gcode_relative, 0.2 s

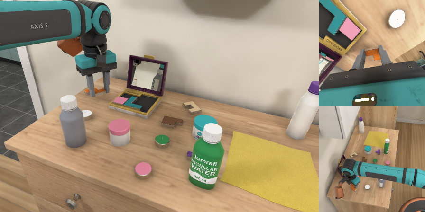R 675 -117 43, 0 0 -100, -78 62 0, 39. Camera 92 -449 404, 82 18 -54, 25 -97 5

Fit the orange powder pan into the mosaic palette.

G91 G1 X1.8 Y-11.3 Z11.7 A0.1 B0.2 C2.0 S32.8
